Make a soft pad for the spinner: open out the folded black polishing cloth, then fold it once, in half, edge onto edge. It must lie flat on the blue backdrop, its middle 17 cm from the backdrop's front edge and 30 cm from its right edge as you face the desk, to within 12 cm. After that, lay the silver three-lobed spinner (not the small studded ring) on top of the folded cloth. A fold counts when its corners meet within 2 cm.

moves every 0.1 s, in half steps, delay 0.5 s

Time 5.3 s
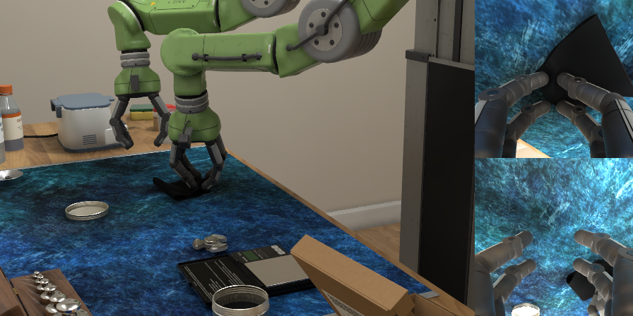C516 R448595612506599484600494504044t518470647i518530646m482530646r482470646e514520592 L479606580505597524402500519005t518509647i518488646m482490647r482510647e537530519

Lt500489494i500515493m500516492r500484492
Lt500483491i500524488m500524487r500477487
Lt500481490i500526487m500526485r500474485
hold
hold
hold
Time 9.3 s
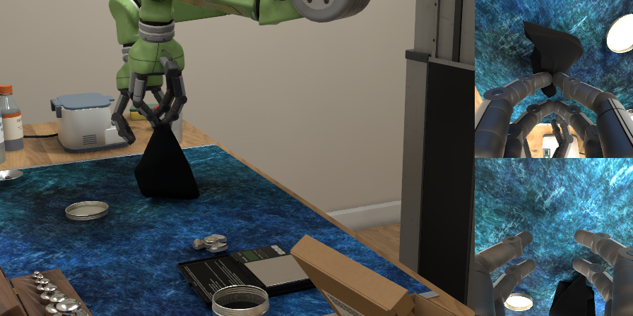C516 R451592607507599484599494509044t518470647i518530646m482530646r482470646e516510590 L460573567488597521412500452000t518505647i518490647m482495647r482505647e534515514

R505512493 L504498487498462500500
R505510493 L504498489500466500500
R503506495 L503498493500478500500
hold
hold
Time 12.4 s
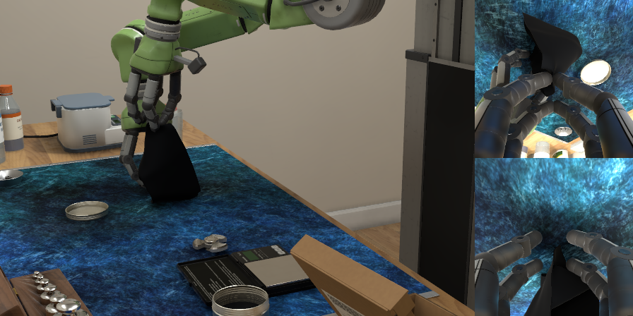C516 R457605579510597478594498533022t518483647i518520646m482520646r482480646e522515584 L459572562479597512449500414000t518505647i518490647m482495647r482505647e537518514

Rt500505500i500496500m500496500r500504500
Rt500505500i500496500m500496500r500504500
Rt500505500i500496500m500496500r500504500
Rt500505500i500496500m500496500r500504500
Rt500505500i500496500m500496500r500504500
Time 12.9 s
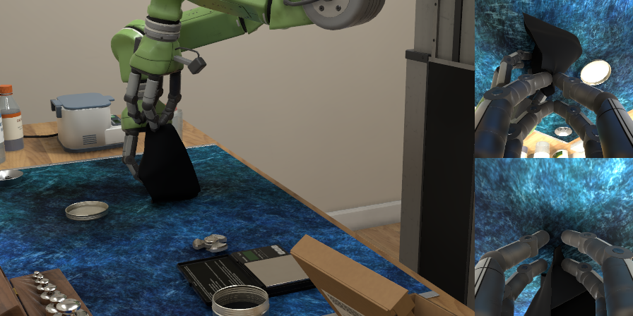C516 R457605579510597478594498533008t518490647i518515646m482515646r482486646e522515584 L459572562479597512449500414000t518505647i518490647m482495647r482505647e537518514

Rt500504500i500495500m500496500r500505500
Ri500495500m500495500r500505500
Rt500503499i500494499m500495500r500505500
Ri500492499m500494500r500506500
Rm500493499r500507499
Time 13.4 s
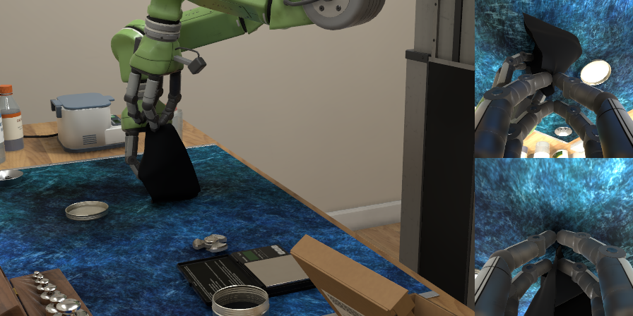C516 R457605579510597478594498533000t518496647i518510647m482509646r482491646e522515584 L459572562479597512449500414000t518505647i518490647m482495647r482505647e537518514

Ri500491499m500492499
Rt500506497i500492496m500492496r500508496
Rt500511495i500485493m500484492r500516492
Rt500517491i500478487m500476487r500524487
Rt500520489i500473484m500471483r500529483
Rm500471484r500529484
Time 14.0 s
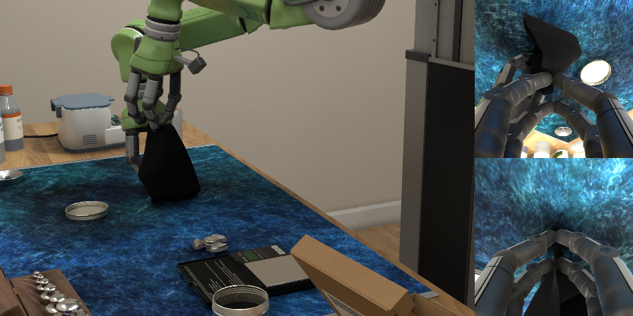C516 R457605579510597478594498533000t518497648i518507648m482508649r482493648e522515584 L459572562479597512449500414000t518505647i518490647m482495647r482505647e537518514

Ri500473485
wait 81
R489472508 L499492492500510500500
R477446516502498500500 L495488485500520500500
R473436519502498498500 L492486481500524500500
R473438517501498496500 L492486481500524498500
R472440513 L493486483500524498500
R473442509502498498500e470474505 L493484485498524500500
R476442504502498498500e472468503 L491484483498526500500e487494496
R476442502502498498500e472472503 L491484485500528500500e483496497
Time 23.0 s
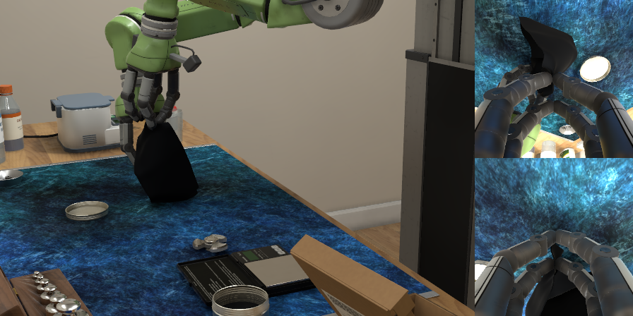C516 R453596582511597479594497534000t518497647i518507648m482508648r482493648e520512585 L458570560481597515439500421000t518505647i518490647m482495647r482505647e536517512

R478446500502498498500 L491486483500532498500e481494497
R475444498502496502500 L489484484498536498500e475486498
R477448496504496501500 L489486486498538500500
R477448496 L487484486498538500500
R477450494502498500500 L490486488498538498500
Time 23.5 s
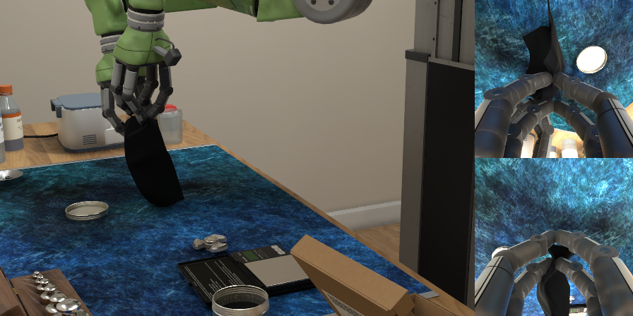C516 R446581584513597480593495535000t518497647i518507648m482508648r482493648e513506586 L455567556486597518421500438000t518505647i518490647m482495647r482505647e533515511

R478452492502496500500 L490486488500534500500
R487470494502498500500 L494490491500522500500
hold
hold
R504498499
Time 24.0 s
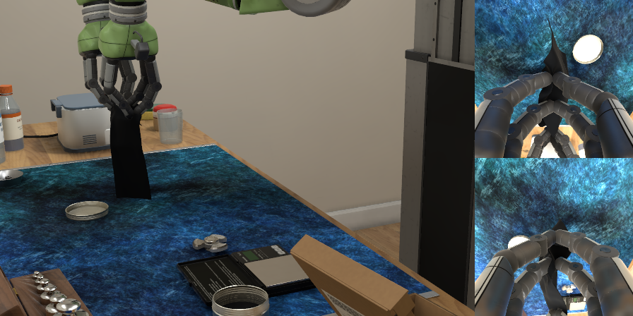C516 R438565583513598483592494538000t518497647i518507648m482508648r482493648e507500586 L451563552494598520404500472000t518505647i518490647m482495647r482505647e527511511

hold
hold
hold
hold
L502498500
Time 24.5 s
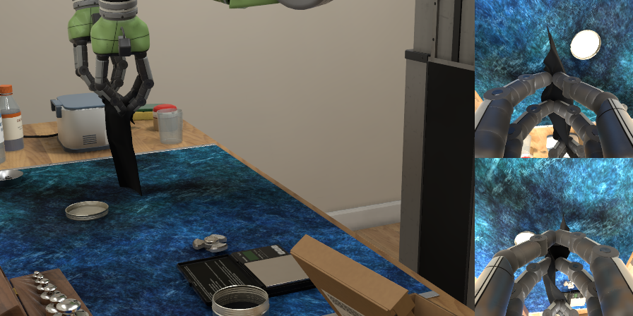C516 R436563583513598484592494538000t518497647i518507648m482508648r482493648e505498586 L450562551496598520402500479000t518505647i518490647m482495647r482505647e525510510

hold
hold
hold
hold
hold
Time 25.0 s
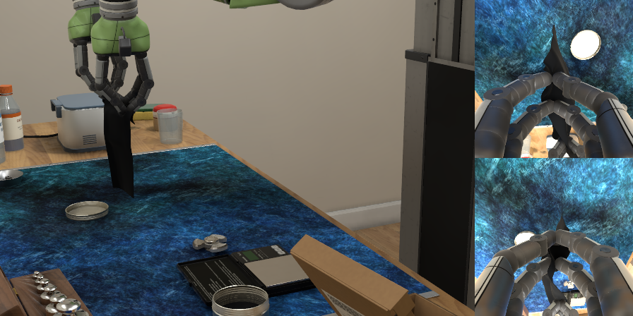C516 R436563583513598484592494538000t518497647i518507648m482508648r482493648e505498586 L450562551496598520402500478000t518505647i518490647m482495647r482505647e525510510

hold
hold
hold
hold
hold
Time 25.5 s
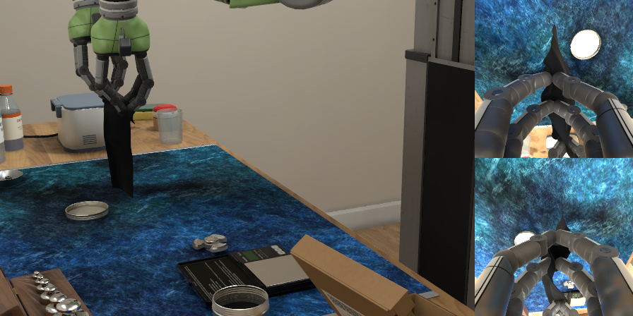C516 R436563583513598484592494538000t518497647i518507648m482508648r482493648e505498586 L450562551496598520402500478000t518505647i518490647m482495647r482505647e525510510

hold
hold
hold
hold
hold
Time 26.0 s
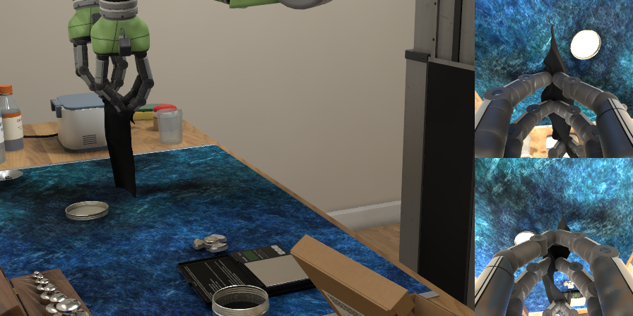C516 R436563583513598484592494538000t518497647i518507648m482508648r482493648e505498586 L450562551496598520402500478000t518505647i518490647m482495647r482505647e525510510

hold
hold
hold
hold
hold
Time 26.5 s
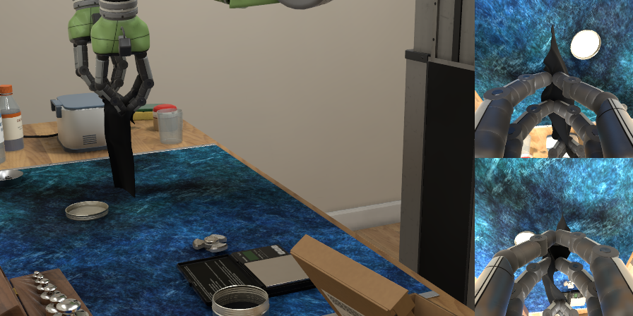C516 R436563583513598484592494538000t518497647i518507648m482508648r482493648e505498586 L450562551496598520402500478000t519505647i518490647m482495647r482505647e525510510

hold
hold
hold
hold
hold
hold
